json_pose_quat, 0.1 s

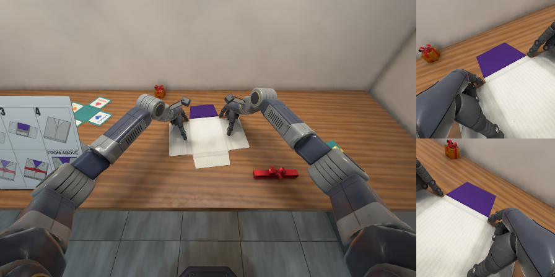R 693 -71 12, -12 32 -94, 97 24 -4, 73, tips 15 -12 123, 15 107 123, 6 44 74, -10 40 66, -21 39 60. L 669 98 13, -4 -34 -94, -100 -3 5, 72, tips 15 12 123, 15 -106 124, 6 -43 75, -10 -40 66, -21 -39 60. Base. Head 0 48. Camera 111 0 565, 67 0 -74, 0 -100 0
{"right": {"position": [0.693, -0.071, 0.012], "rotation": [0.151, -0.608, -0.774, -0.090], "gripper": 0.073, "thumb": [0.015, -0.012, 0.123], "index": [0.015, 0.107, 0.123], "middle": [0.006, 0.044, 0.074], "ring": [-0.010, 0.040, 0.066], "little": [-0.021, 0.039, 0.060]}, "left": {"position": [0.669, 0.098, 0.013], "rotation": [0.140, 0.710, -0.682, 0.106], "gripper": 0.072, "thumb": [0.015, 0.012, 0.123], "index": [0.015, -0.106, 0.124], "middle": [0.006, -0.043, 0.075], "ring": [-0.010, -0.040, 0.066], "little": [-0.021, -0.039, 0.060]}, "base": [0.000, 0.000, 0.000], "head": [0.002, 0.838]}

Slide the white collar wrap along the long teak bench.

{"right": {"position": [0.691, -0.073, 0.008], "rotation": [0.160, -0.607, -0.775, -0.072], "gripper": 0.072, "index": [0.015, 0.104, 0.124], "ring": [-0.010, 0.041, 0.066]}, "left": {"position": [0.669, 0.099, 0.010], "rotation": [0.146, 0.711, -0.681, 0.099], "gripper": 0.071, "index": [0.015, -0.105, 0.124]}, "head": [0.005, 0.839]}
